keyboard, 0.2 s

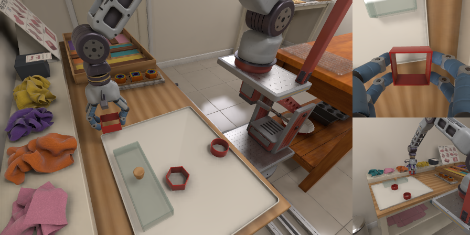R -203 433 462, 0 100 0, -93 0 -37, 55, tips 18 -35 146, 18 36 146, -18 35 146, -18 -36 146. Base. Camera 1359, 3 67 75, 100 -4 0

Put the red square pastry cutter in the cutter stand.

> d3 r7 w50 e12 x15
